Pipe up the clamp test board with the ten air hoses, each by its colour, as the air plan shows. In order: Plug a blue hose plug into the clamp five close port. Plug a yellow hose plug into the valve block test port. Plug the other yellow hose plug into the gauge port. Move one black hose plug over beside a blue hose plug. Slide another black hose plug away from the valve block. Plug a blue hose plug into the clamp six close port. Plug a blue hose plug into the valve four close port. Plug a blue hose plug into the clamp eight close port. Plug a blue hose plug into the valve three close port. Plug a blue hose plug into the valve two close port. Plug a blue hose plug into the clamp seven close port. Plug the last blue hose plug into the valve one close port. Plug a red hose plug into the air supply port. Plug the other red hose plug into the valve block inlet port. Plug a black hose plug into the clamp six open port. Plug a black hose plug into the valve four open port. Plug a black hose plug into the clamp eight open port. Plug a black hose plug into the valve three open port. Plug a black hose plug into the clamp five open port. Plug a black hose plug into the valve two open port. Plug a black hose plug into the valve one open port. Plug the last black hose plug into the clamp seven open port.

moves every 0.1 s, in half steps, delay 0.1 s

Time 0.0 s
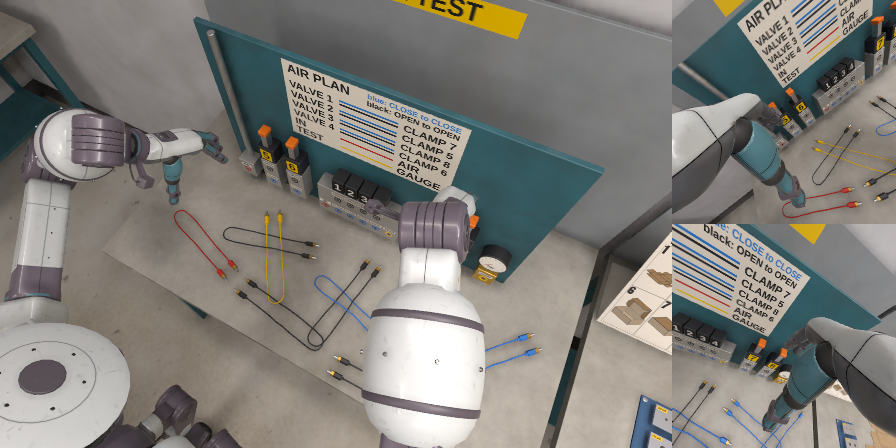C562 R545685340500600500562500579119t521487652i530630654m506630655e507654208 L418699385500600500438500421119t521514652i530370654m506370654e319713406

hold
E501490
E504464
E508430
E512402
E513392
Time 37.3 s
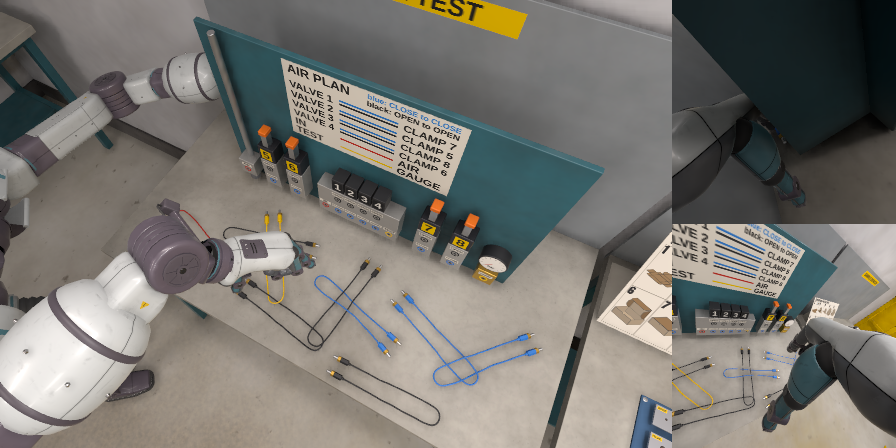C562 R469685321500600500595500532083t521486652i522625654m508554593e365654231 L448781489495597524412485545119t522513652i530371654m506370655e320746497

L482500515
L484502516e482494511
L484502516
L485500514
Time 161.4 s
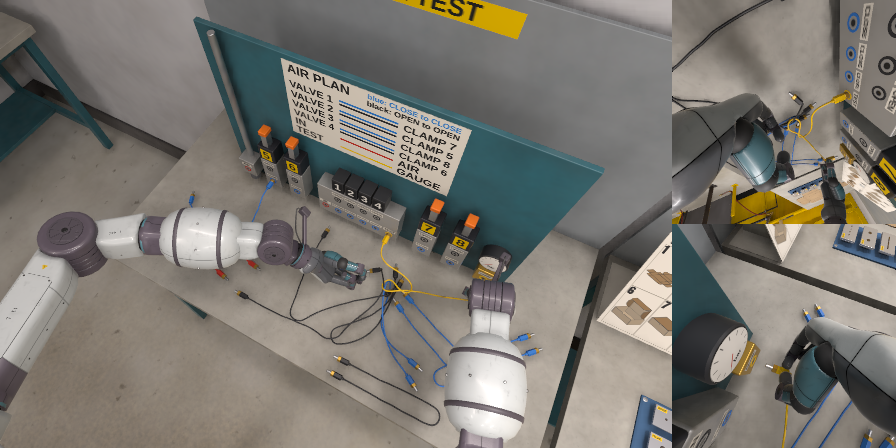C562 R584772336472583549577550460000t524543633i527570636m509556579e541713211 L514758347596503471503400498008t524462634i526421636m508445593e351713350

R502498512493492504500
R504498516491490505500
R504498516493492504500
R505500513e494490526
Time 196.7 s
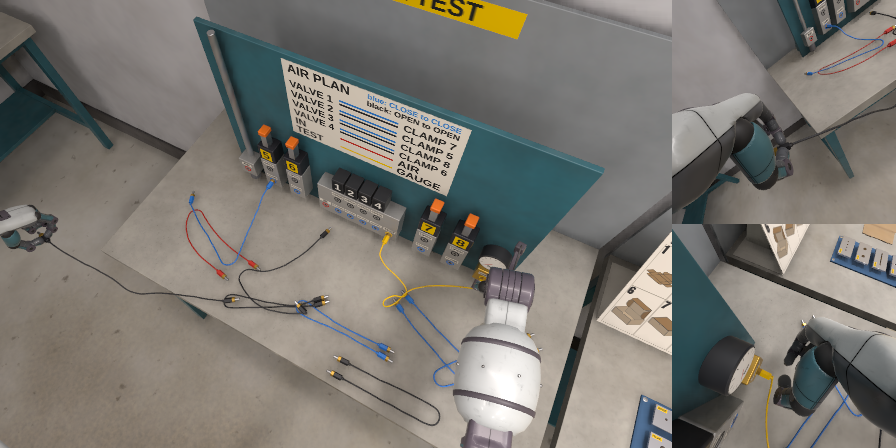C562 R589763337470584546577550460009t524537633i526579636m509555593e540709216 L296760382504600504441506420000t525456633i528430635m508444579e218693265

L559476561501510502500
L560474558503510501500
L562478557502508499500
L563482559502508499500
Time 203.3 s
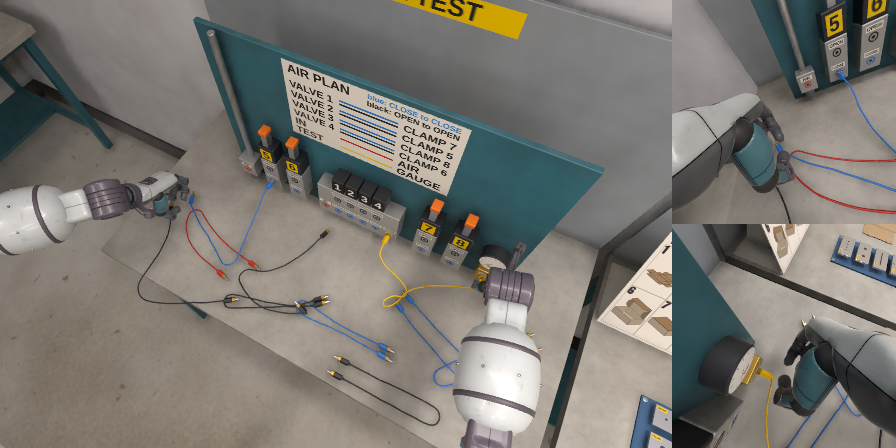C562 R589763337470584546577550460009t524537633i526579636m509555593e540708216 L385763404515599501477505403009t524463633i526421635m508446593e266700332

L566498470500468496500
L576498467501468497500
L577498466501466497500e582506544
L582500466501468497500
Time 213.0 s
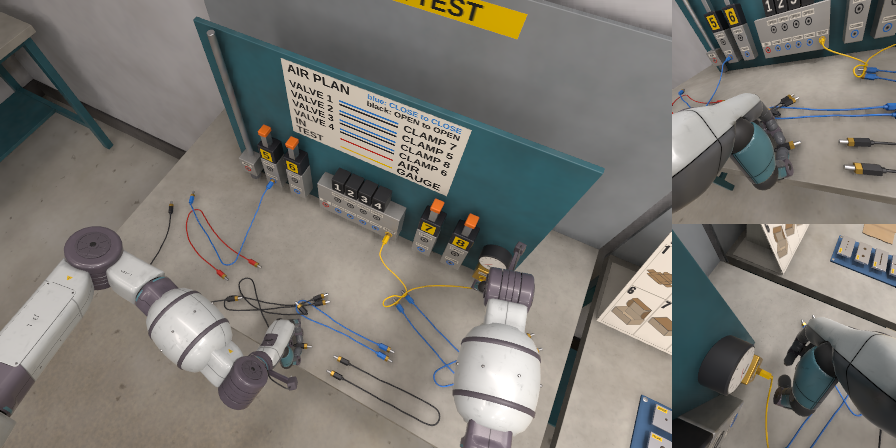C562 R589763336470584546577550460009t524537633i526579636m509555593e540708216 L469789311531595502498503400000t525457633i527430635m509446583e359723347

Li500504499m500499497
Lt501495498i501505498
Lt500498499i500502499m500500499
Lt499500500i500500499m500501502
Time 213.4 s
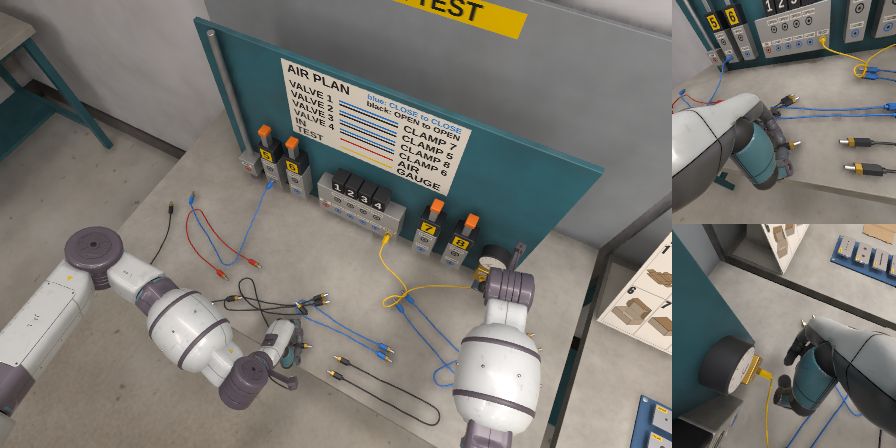C562 R589763337470584546577550460009t524537633i526579636m509555593e540708216 L469789311531595502498503400000t525457633i527430635m509445581e359723347

Lt500501500i500499500
hold
Lt500502501i500499501
Li500498501
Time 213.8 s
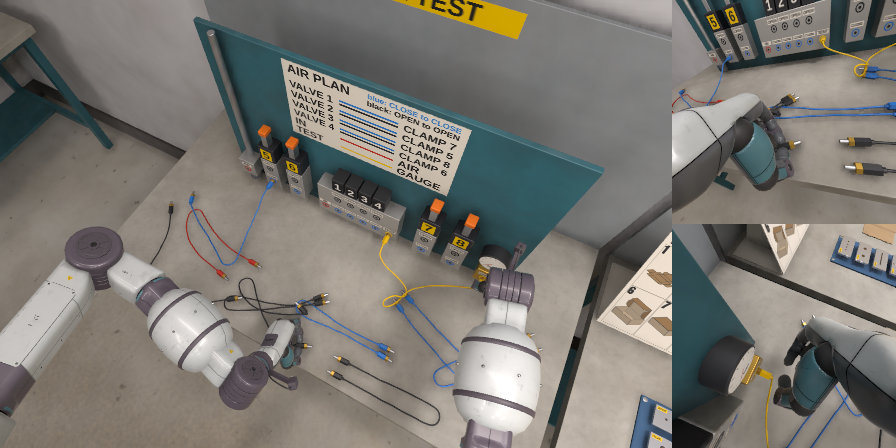C562 R589763337470584546577550460009t524537633i526579636m509555593e540708216 L469789311531595502498503400001t525458633i527428635m509446583e358723347

Lt500506501i499494501m500500501
Lt499508501i498491500m500500505
Lt499508501m500500507
Lt498507501i499497500m500500507
Lt498506502m500500505
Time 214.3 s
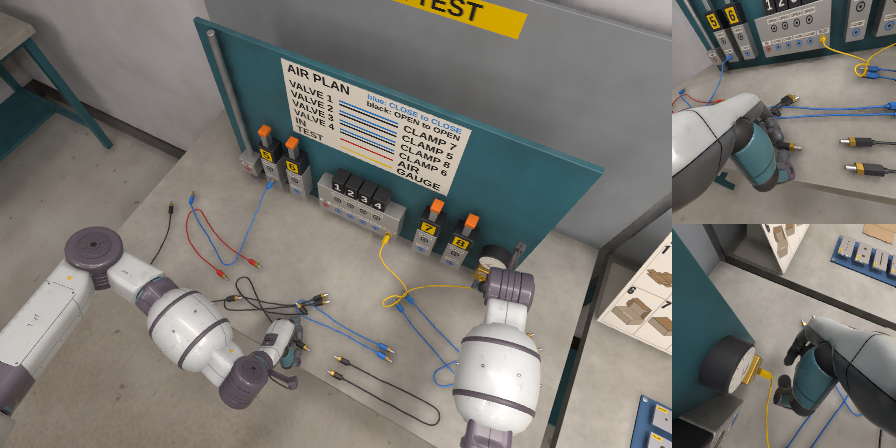C562 R589763337470584546577550460009t524537633i526579636m509555593e540708216 L469789311531595502498503400010t525463632i526420635m509446589e358723347

Li500501500
hold
Lt499499501i500501500
Lt500501500i500502499
L499498498t500498500i501504499m500500497
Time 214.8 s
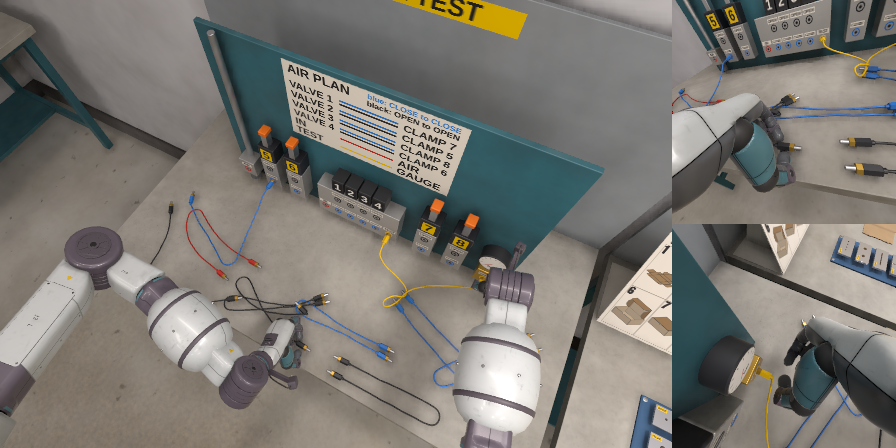C562 R589763337470584546577550460009t524537633i526579636m509555593e540708216 L469789311531595502498503400011t525464632i526421635m509446592e358723347

L498484501t500496499i501506498m500500496
L498466501m500500496e501478506
L500448500t499500501i499497501m500500503
L499452498m500500503
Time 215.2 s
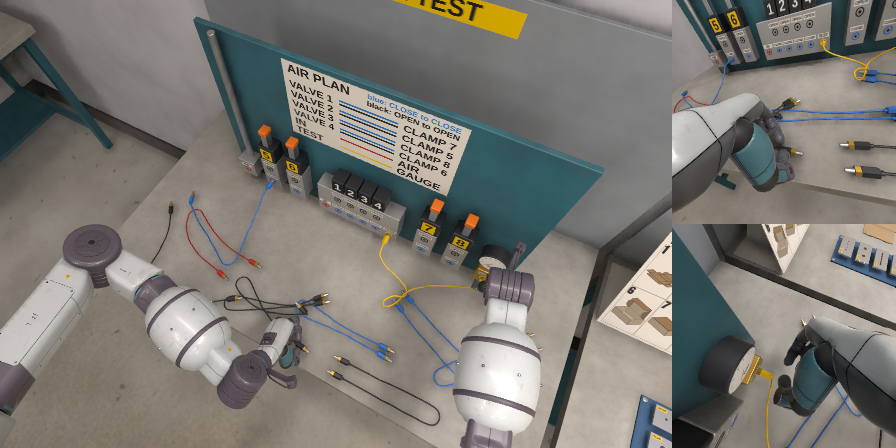C562 R589763337469584546577550460009t524537633i526579636m509555593e540708216 L469783311531595502498503400005t525461632i527425634m509446589e359720348

L499474498
Lm500500502
hold
L501500502
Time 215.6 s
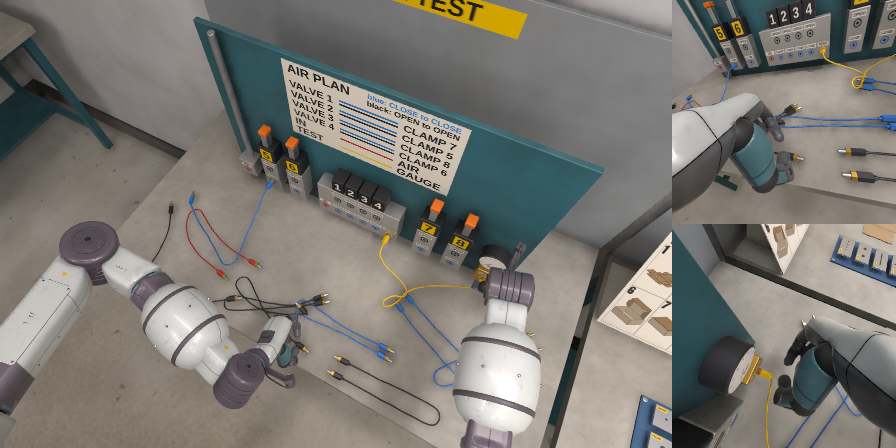C562 R589763337470584546577550460009t524537633i526579636m509555593e540708216 L469780311531595502498503400009t524463633i526421635m509446593e359719348

hold
L504498500t501501500i500498500
L520496498500504500500t500505500i499495500
L540494494500508500500t500509502i499492500e526488497
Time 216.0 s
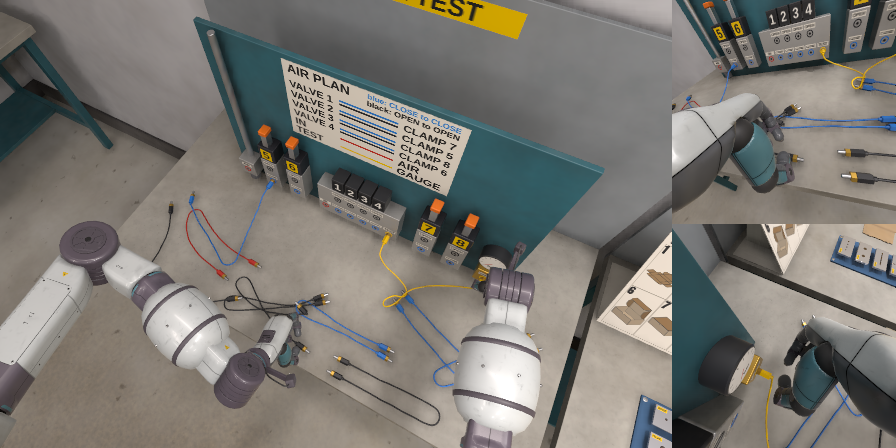C562 R589763337470584546577550460009t524537633i526579636m509555593e540708216 L470780311531595502497503400012t524465633i526419635m509446593e359719348

L559492490500514500500t500511502i499490500
L571490488500516500500t500511503i498489503e547486490
L579486486497518499500t497508505i498491506
L582482487499518498500t498505504e552484487
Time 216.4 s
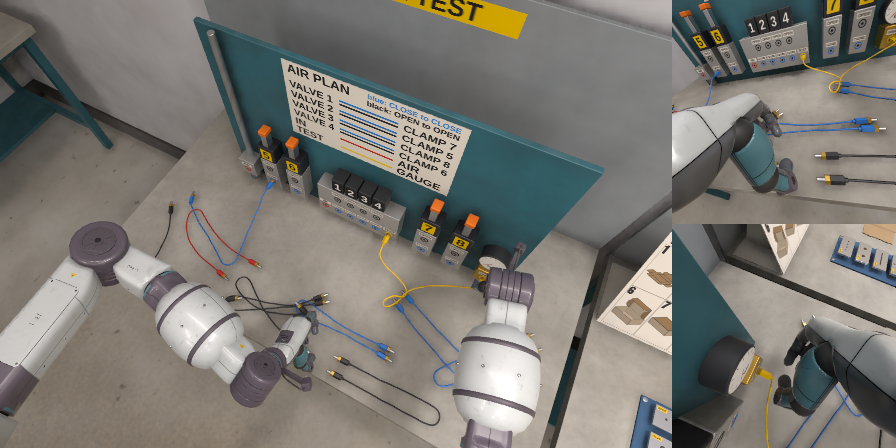C562 R589763337470584546577550460009t524537633i526579636m509555593e540708216 L484778308531595498486502401031t523478637i524406638m509446593e369716346

L580482488499518498500
L580482488499516498500
L578484489499516498500e548488483
L577488487501518497500t501500500
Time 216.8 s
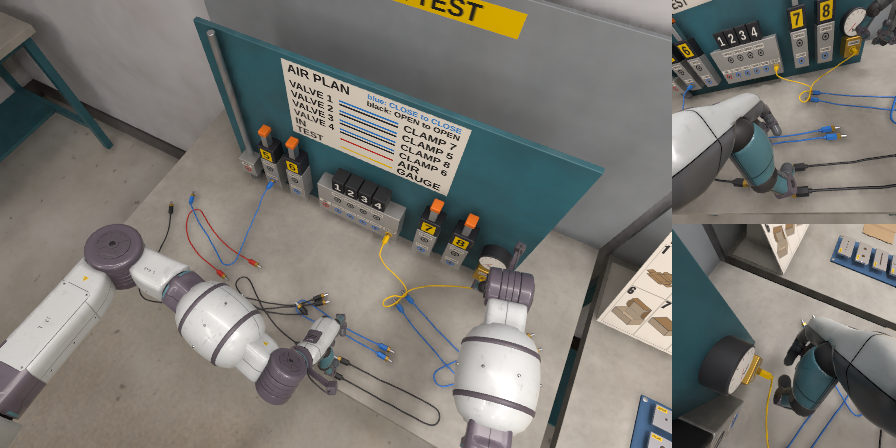C562 R589763337470584546577550460009t524537633i526579636m509555593e540708216 L501774305530595494475502403035t522480639i523404641m509446593e379714342

L571492488501516497500
L560494489499514498500e537494484
L546492493499510498500
L531492494499508498500
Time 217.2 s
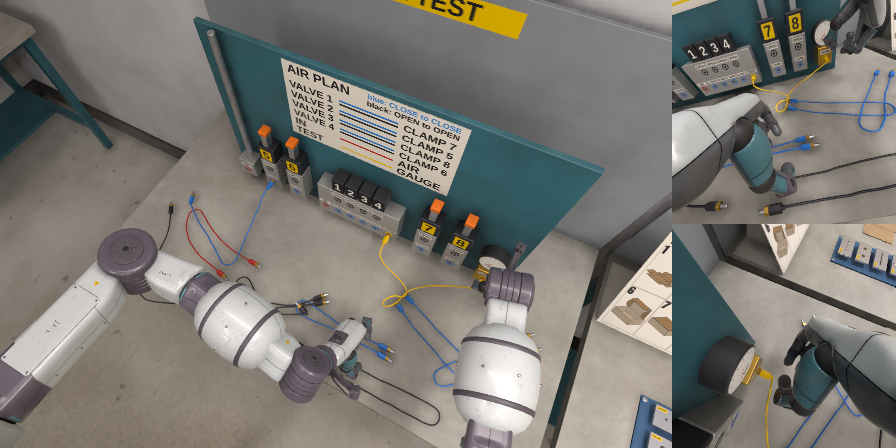C562 R589763337470584546577550460009t524537633i526579636m509555593e540708216 L513773303530595491465502406035t523480639i523404641m509446593e387712339

L514496497
hold
hold
hold
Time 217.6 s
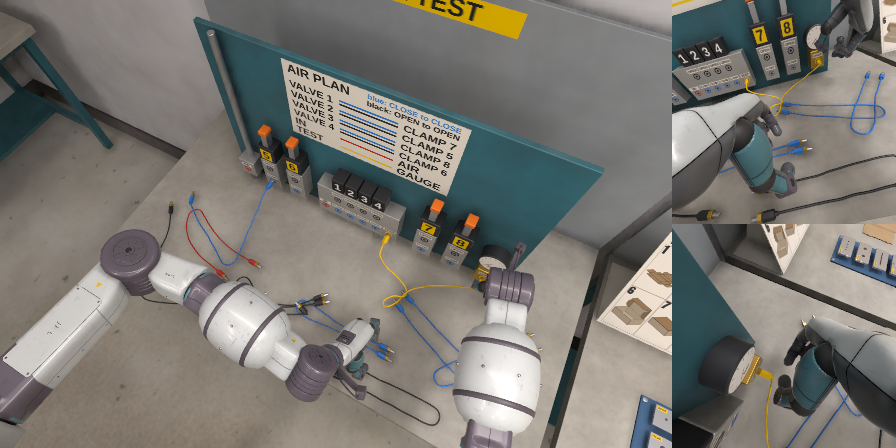C562 R589763337470584546577550460009t524537633i526579636m509555593e540708216 L515772303530595490464501407035t523480639i523404641m509446593e388712339

L509514495502502499500
L517526489
L520532487
L521528488e522510486
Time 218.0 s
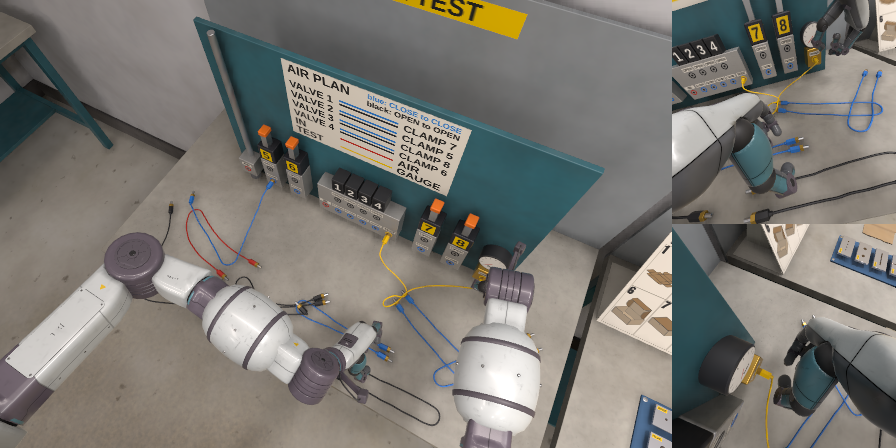C562 R589763337470584546577550460009t524537633i526579636m509555593e540708216 L518776301530595490463502407035t523480639i523404641m509446593e390715337

L520530487500502500500
L520528487
L514530488502502499500
L506526494
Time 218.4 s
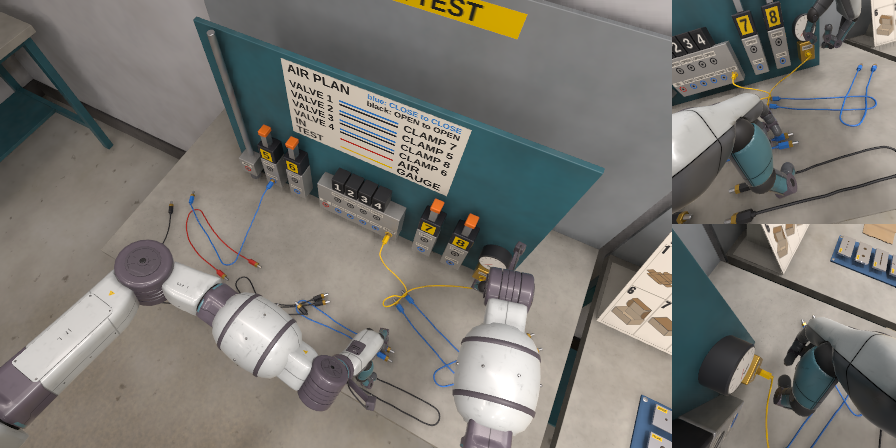C562 R589763337470584546577550460009t524537633i526579636m509555593e540708216 L522782298530595490462502408035t523480639i523404641m509446593e394717334

L502522499
L500516500
L498510497
L495508491e502500499
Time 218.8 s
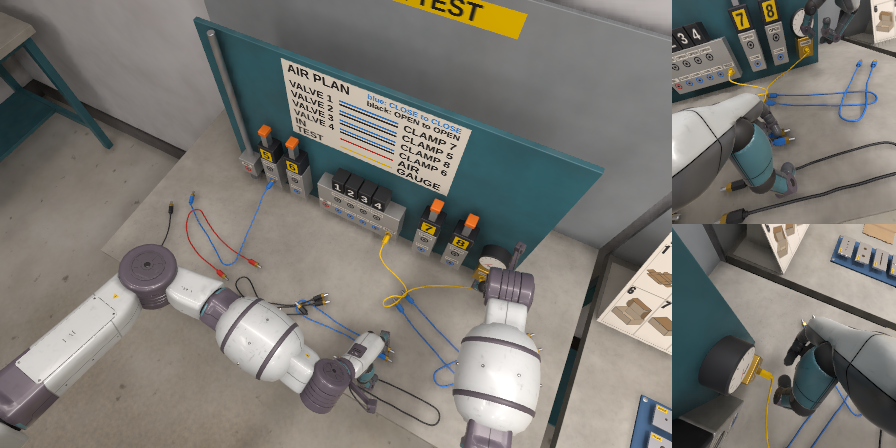C562 R589763337470584546577550460009t524537633i526579636m509555593e540708216 L522785298530595491462503408034t523480639i523404641m509446593e394720333

L492508486
L489504483
L486502483i500500501
L487500484
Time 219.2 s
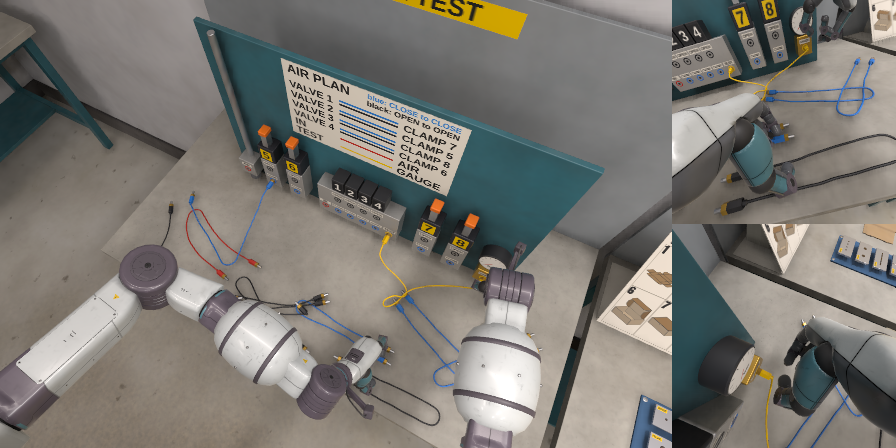C562 R589763337469584546577550460009t524537633i526579636m509555593e540708216 L519786295530595491462503408035t523480639i523404641m509446593e394720333

L493500488
hold
hold
hold
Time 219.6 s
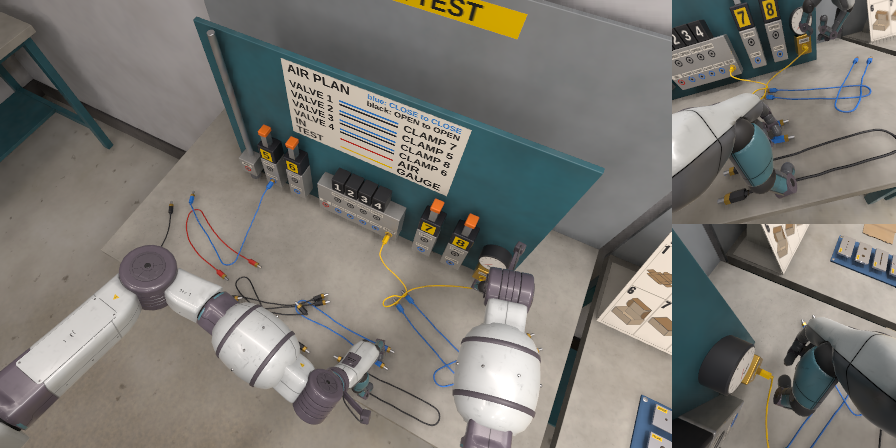C562 R589763337470584546577550460009t524537633i526579636m509555593e540708216 L519786294530595491462503408035t523480639i523404642m509446593e394721333

Li500500499
L500494500t501497495i501503495
L501480502t501493494i501506493e502482503
L499474507t501490495i502509495
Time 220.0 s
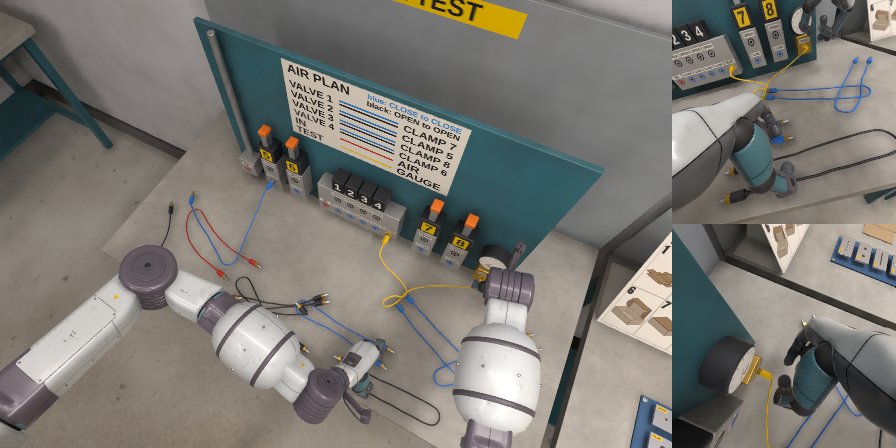C562 R589763337470584546577550460009t524537633i526579636m509555593e540708216 L519785294530595491462503408030t524477635i524407637m509446593e394719334

L497480515t500490498i501509498
L495492519t500493499i501510500
L494494522i500505500
L494494522t501497500i501505500
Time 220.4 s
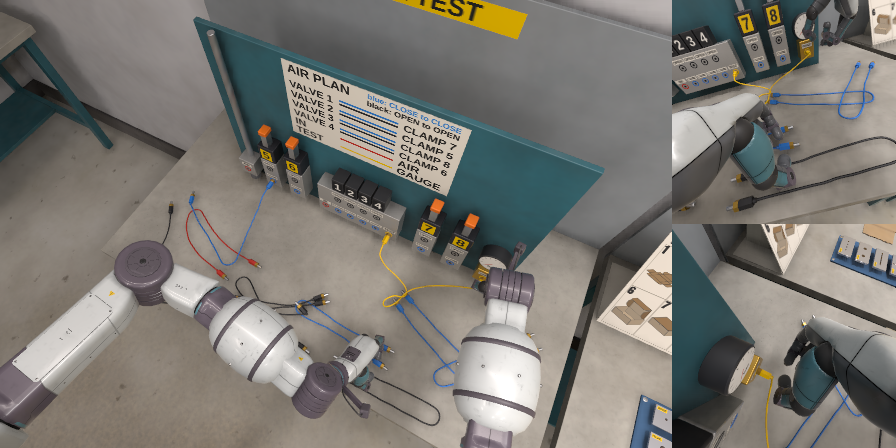C562 R589763337470584546577550460009t524537633i526579636m509555593e540708216 L518782297530595491462503408014t524467633i526418635m509446593e392717335

L492494523t500501500i500501499
L491492521i500504499m500500498
L491492521t500501500i500502500m500499500
L494494517t500496500
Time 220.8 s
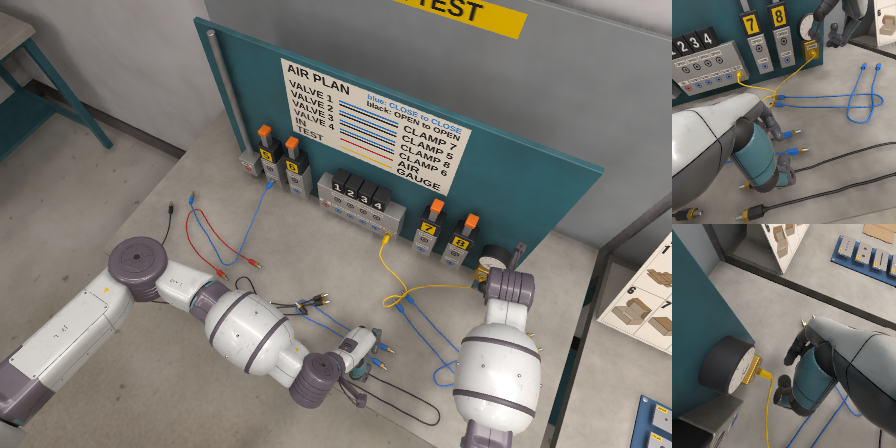C562 R589763337470584546577550460009t524537633i526579636m509555593e540708216 L516780302530595491462503408013t524467633i526422635m509446592e389717337

Lm500500501
Lt500499500i500501500
Lt500498499i500503499m500500498
Lt500499500i500499500m499500500
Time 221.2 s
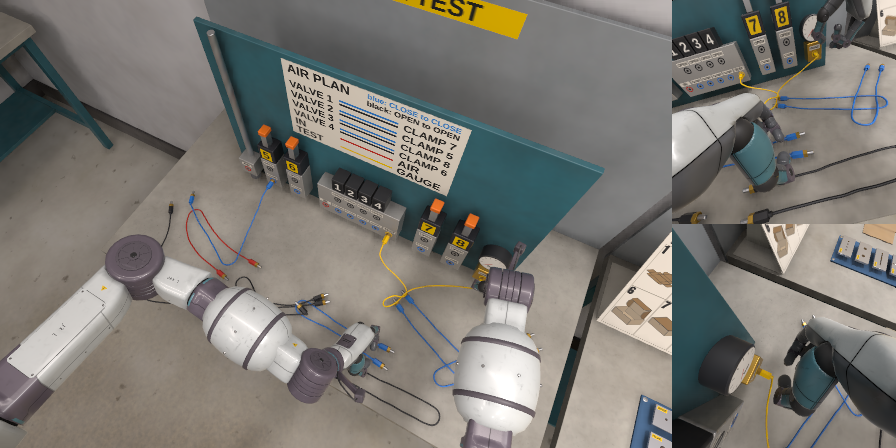C562 R589763337470584546577550460009t524537633i526579636m509555593e540708216 L516780303530595491462503408009t524464633i526423635m509446593e388716338

L503504498498502501500t500498500i500499500m500500501e504494500
L513514495498508501500m500500501
L522522490499512503500
L524526486501514502500
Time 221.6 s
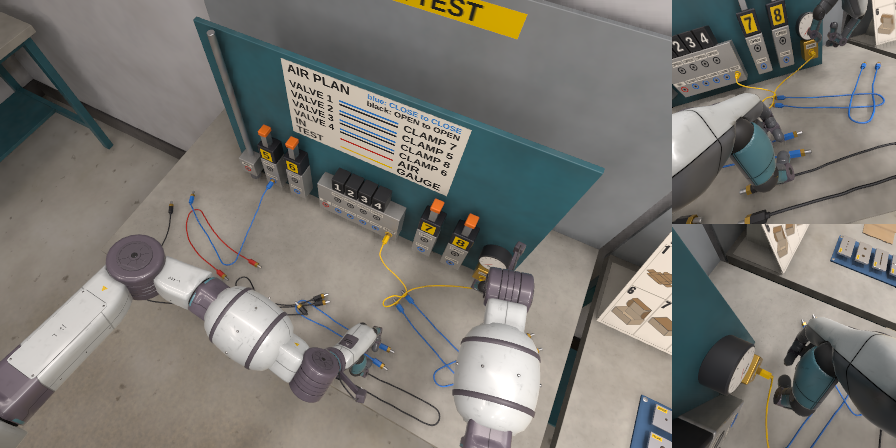C562 R589763337470584546577550460009t524537633i526579636m509555593e540708216 L518783301529595489457502410008t524462633i526422635m508446593e389717337

L519524489500512500500
L509524495
L503522498e501508497
L500518500
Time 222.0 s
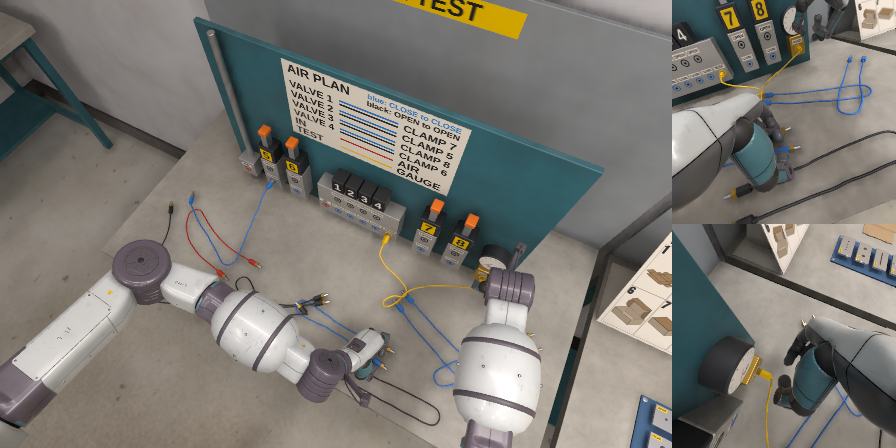C562 R589763337470584546577550460009t524537633i526579636m509555593e540708216 L521787300528595487453502412008t524462633i526422635m508446593e391719336

L500514500
hold
Li499499501
hold
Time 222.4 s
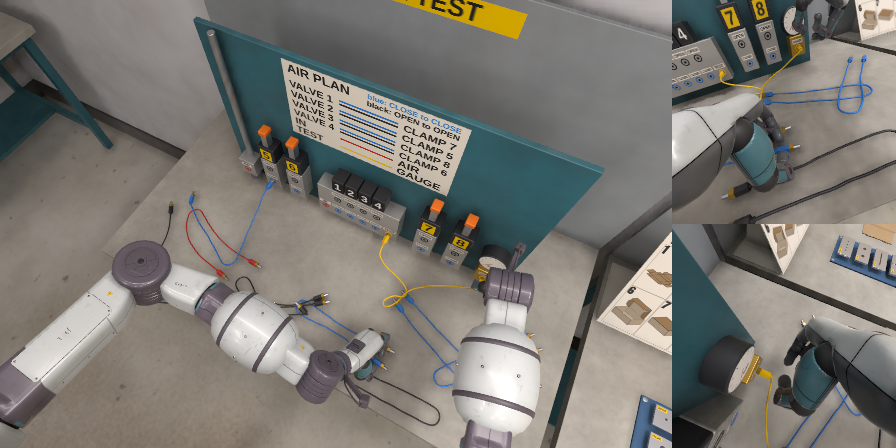C562 R589763337470584546577550460009t524537633i526579636m509555593e540708216 L521788300529595488453503412008t524462633i526422634m508446593e391719336

Li499499502
Lt500497500i500501501
Lt500495500i500504501
hold
Lt500497500i500504500
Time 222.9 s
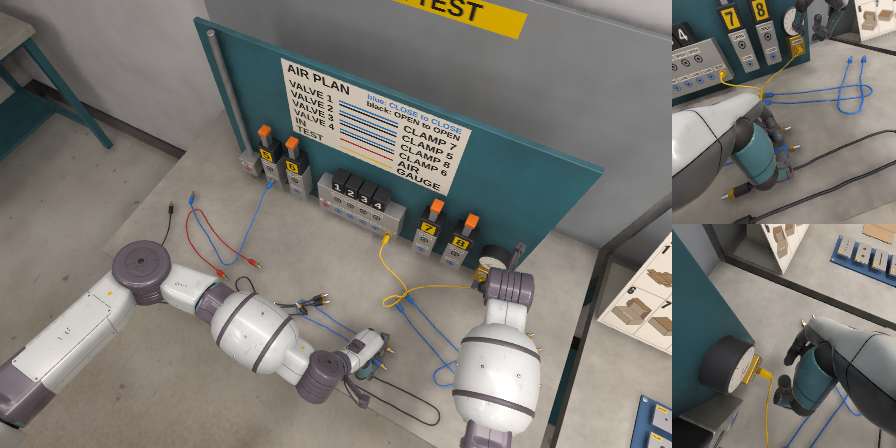C562 R589763337470584546577550460009t524537633i526579636m509555593e540708216 L521788300529595488453504412002t524458633i527425635m508446593e391719336

Lt500497500i500504500
Li500504500
Lt500497500i500504501
Lt500500499i500500501
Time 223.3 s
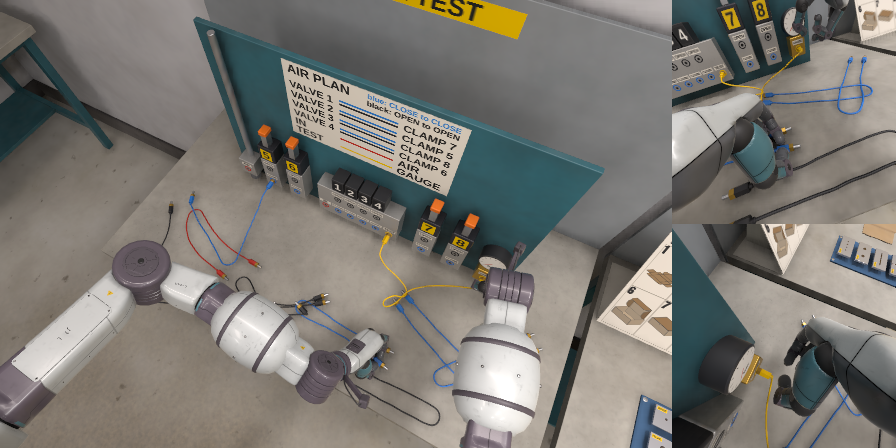C562 R589763337470584546577550460009t524537633i526579636m509555593e540708216 L521787300529595488453504412000t524456634i527428635m508446593e391719336

Lt500498498i500502499m500500497
Lm500501496
Lt501497499i501503499m500500496
Lm500500496
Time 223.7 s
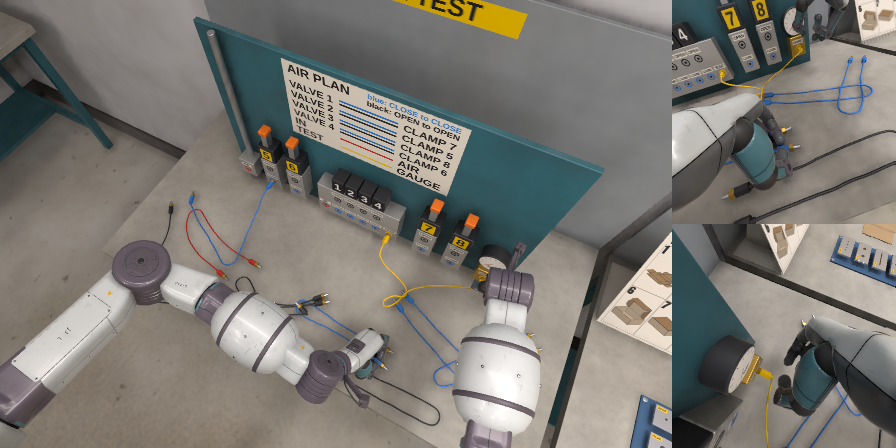C562 R589763336470584546577550460009t524537633i526579636m509555593e540708216 L521788300529595488453503412000t524457633i527428634m509446589e391719336

Lm500500496
L501514497m500500496
Lt500497499m500500496
L501510497
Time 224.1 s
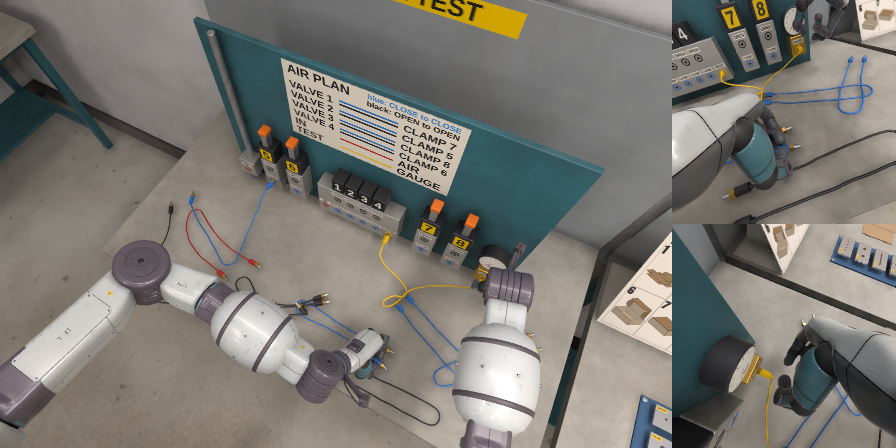C562 R589762337470584546577550460009t524537633i526579636m509555593e540708216 L521788300529595488453503412000t524456633i528428635m509446584e391719336

L502504499i500503499m500499497
L502496499
L500488500498502501500
L498482501m500500499
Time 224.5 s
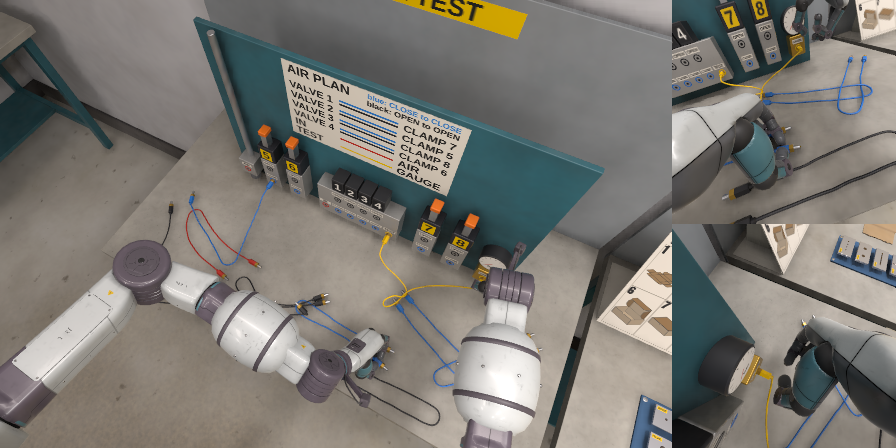C562 R589763337469584546577550460009t524537633i526579636m509555593e540708216 L521787300528595487452502412000t524455632i528430634m509445581e391719336

L498478501t500498500i500501500
L498478501i500501500
L500478500t500500502i500500502m500501512e501482502
L501484502t500497501i500503502
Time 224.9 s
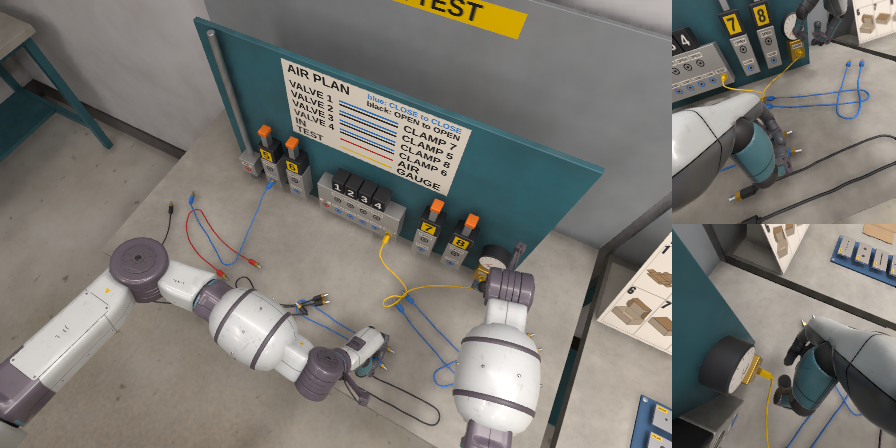C562 R589763337470584546577550460009t524537633i526579636m509555593e540708216 L520782300528595487452502412000t524453632i528431634m509446583e390716337

Lt500496501
Lt500499500i500501500
Lt500498499i500503498m500499500
Lt500496498i501504498m500500496
L498498497500498500500t500498499i500502499m500500497
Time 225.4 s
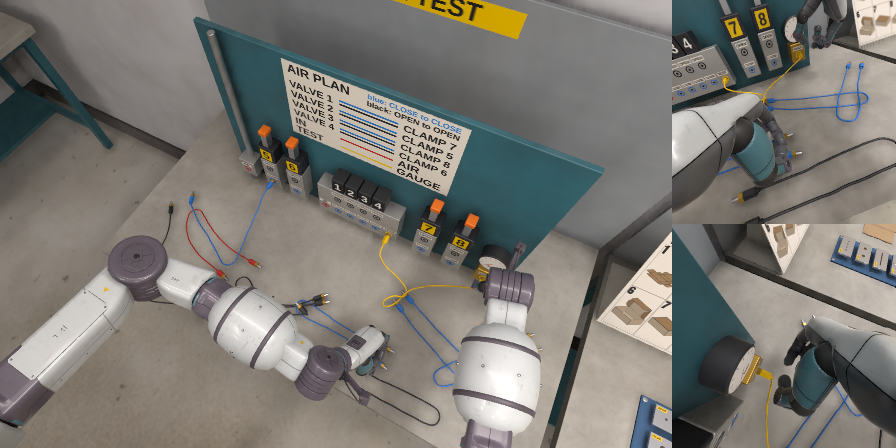C562 R589763337470584546577550460009t524537633i526579636m509555593e540708216 L521781300528595487452502412000t524451633i528433635m509446592e390715337

L496498493500494500500t498510504i498490503m500501499
L493496488500492500500t498521506i496476506m500500502
L494496485500490500500t498524505i496474505m500500503
L494496485500490500500t500519503i497480503
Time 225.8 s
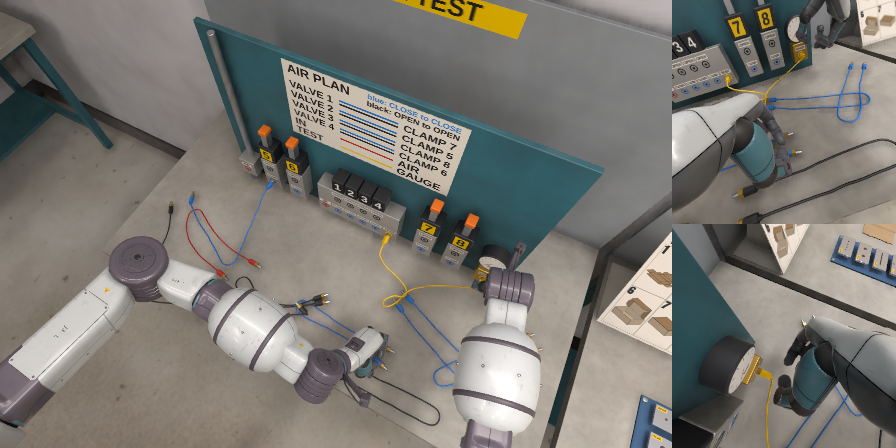C562 R589763337470584546577550460009t524537633i526579636m509555593e540708216 L520781299529595488456502410012t522464638i525418640m509446591e391716336

L495496487501490502500t501512501
L497496490501492502500t500506501
L499498494t500503501
L501500497500498500500
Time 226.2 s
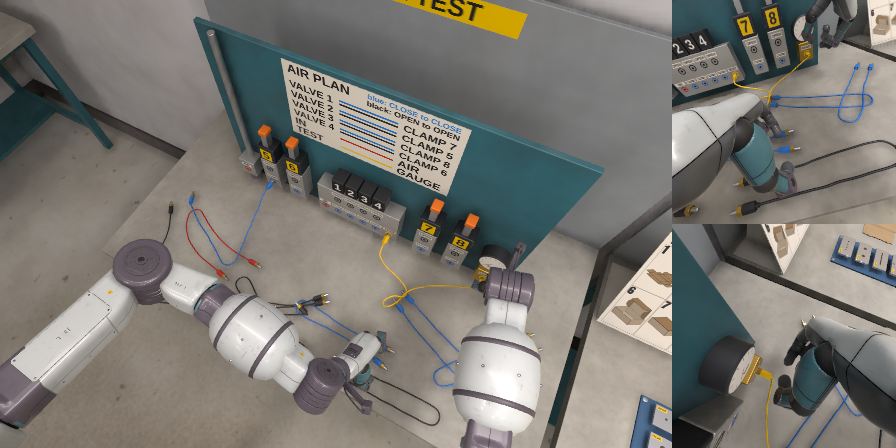C562 R589763337470584546577550460009t524537633i526579636m509555593e540708216 L519780296529595490462502408035t523480640i523404642m509446593e393716335

L500500500
hold
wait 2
L498514501500504500500e496500505
L497526504502508499500
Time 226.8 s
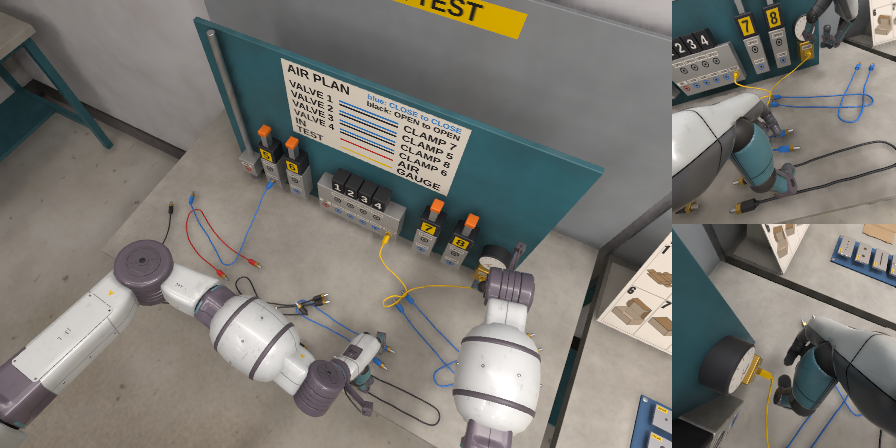C562 R589763337470584546577550460009t524537633i526579636m509555593e540708216 L519780296529595490462502408035t523480640i523404642m509446593e393716335

L497534504
L504528503
L508520510
L513510520e499500498
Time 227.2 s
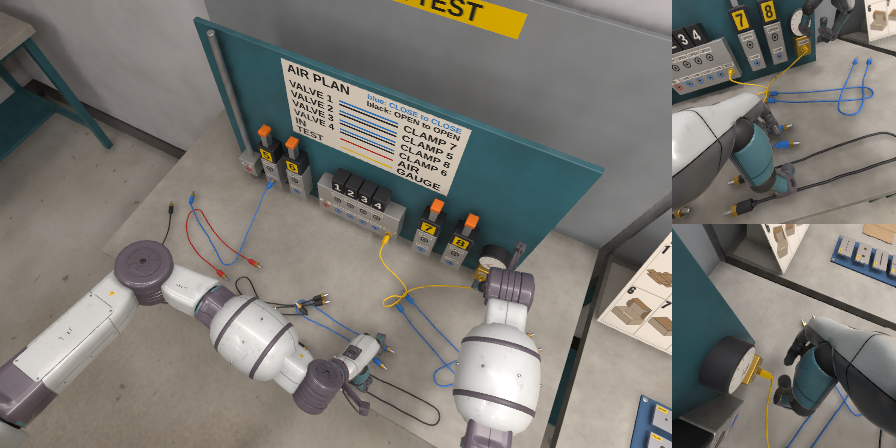C562 R589763337470584546577550460009t524537633i526579636m509555593e540708216 L519786297529595490459503409035t523480640i523404642m509446593e392719335

L517502531
L519500538
L519500538e499496503
L518498536
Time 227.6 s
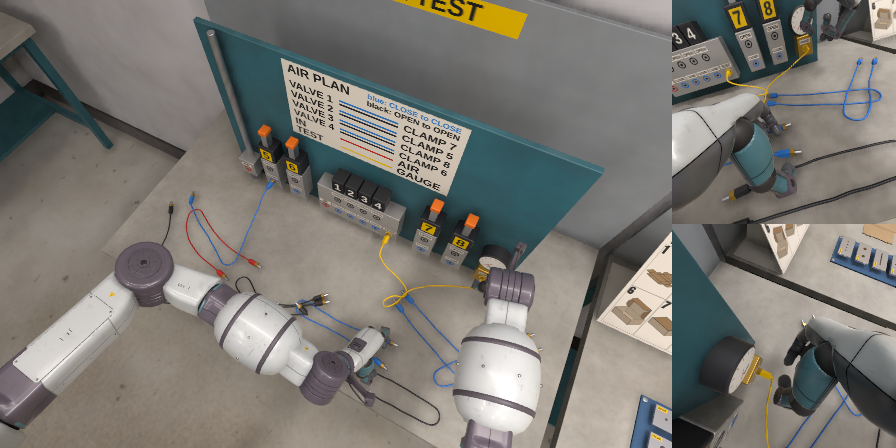C562 R589763337470584546577550460009t524537633i526579636m509555593e540708216 L522786303529595490459503409035t523481640i523404642m509446593e392718335

L512498521
hold
L500500500
hold
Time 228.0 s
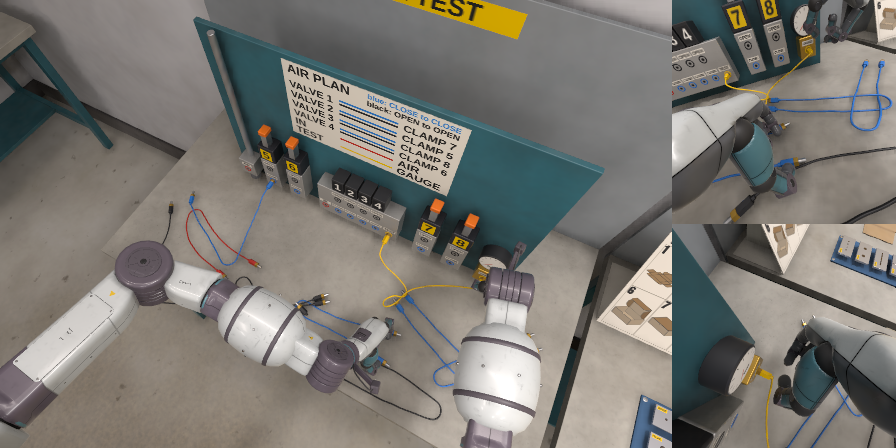C562 R589763337470584546577550460009t524537633i526579636m509555593e540708216 L524786307529595490459502409035t523480640i523404642m509446593e393718335

hold
L499490498
L497480495t500500499
L496470493e500480504
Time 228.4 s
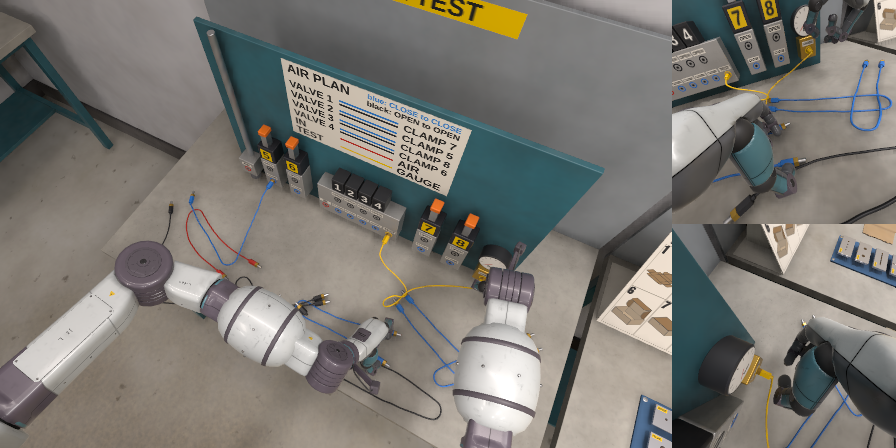C562 R589763337469584546577550460009t524537633i526579636m509555593e540708216 L524785307529595490459503409035t523480640i523404642m509446593e392718335

L499472494
L501480497
hold
hold
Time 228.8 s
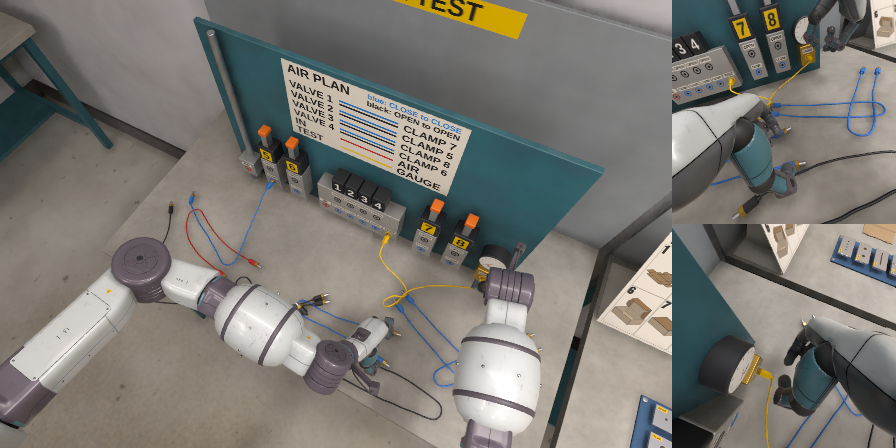C562 R589763337470584546577550460009t524537633i526579636m509555593e540708216 L524780306529595490459503409035t523480639i523404642m509446593e393715335

hold
L493500499t501496494i501503494
L486500499500502500500t502493494i502507494
L483500498t501490495i502509495
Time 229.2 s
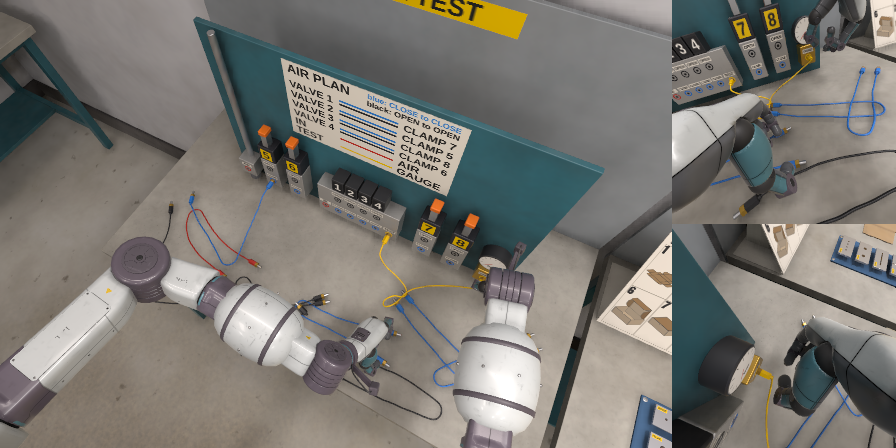C562 R589763337469584546577550460009t524537633i526579636m509555593e540708216 L523780306529595490458503409029t524476635i524407637m509446593e391715336

L483500498498504501500t500490498i501510498
L484500500i501510500
L484500500500502500500t500496500i500505500
L485500497500502500500t501496500i501505500
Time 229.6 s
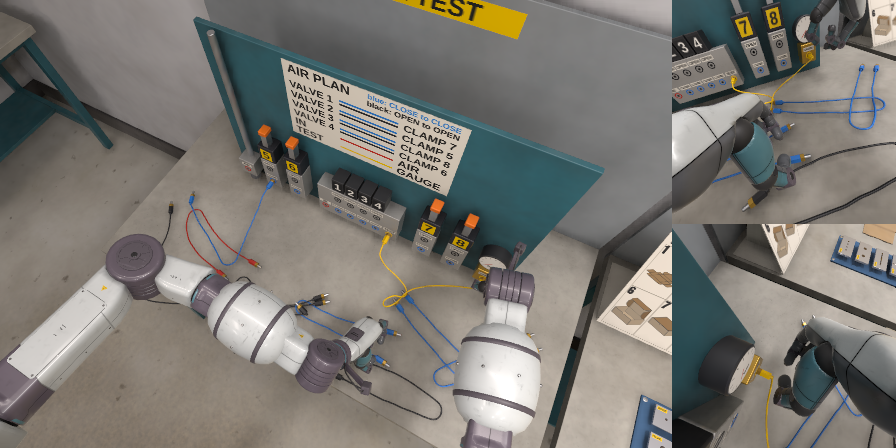C562 R589763337469584546577550460009t524537633i526579636m509555593e540708216 L519780305529595489457502410014t524467633i526419636m509446593e388715338

L485500497500502500500t500504500i500501499e488492507
L490498499t501502499i501504498m500500498
Lt500501500i500501500m500500501
Lt500497501m500500501
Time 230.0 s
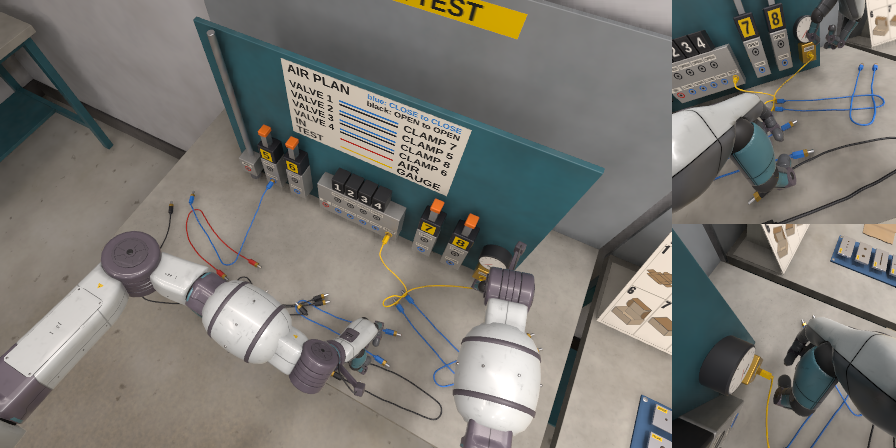C562 R589763337470584546577550460009t524537633i526579636m509555593e540708216 L517780305529595489456502410013t524468633i526422634m509446592e387714339

Lt500496500
L500500500
L505506497500502500500i500502499m500500499
L512514493t500498500i500500501m500499500
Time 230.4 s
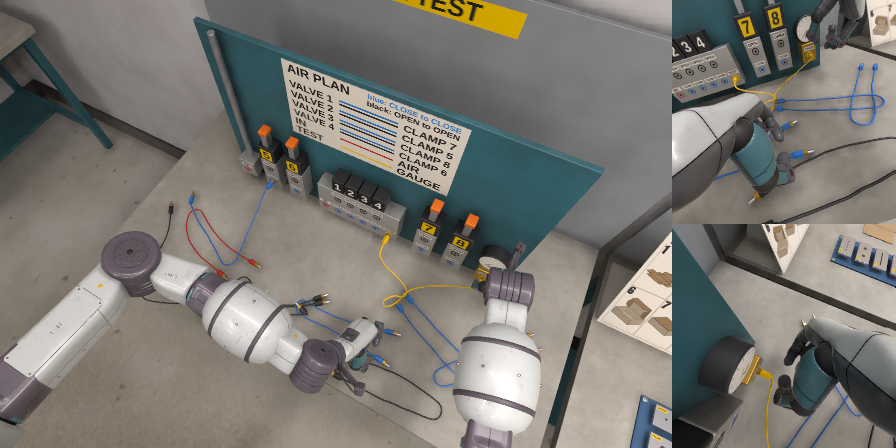C562 R589763337470584546577550460009t524537633i526579636m509555593e540708216 L517780305529595488456502410010t524464633i526422635m509446593e387714339

L521522488500502500500t500499500i500501500m500500499
L524524485500502500500t500497499i500503499m500500497
L518526488500502500500t500499501i500499500m500500501
L508524493i500499500m500500501
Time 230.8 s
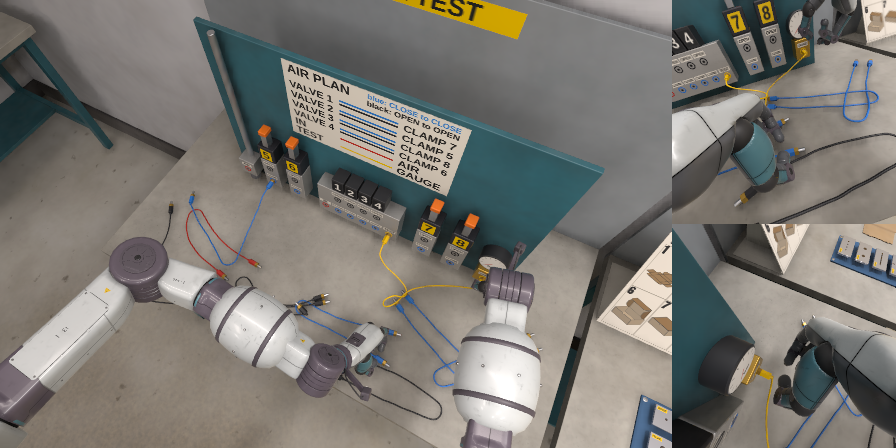C562 R589763337470584546577550460009t524537633i526579636m509555593e540708216 L521785302528595488454502411007t524462633i526423635m509446591e391718336

L505520504t500500501e502506499
L508510514
L513502523
L515496524
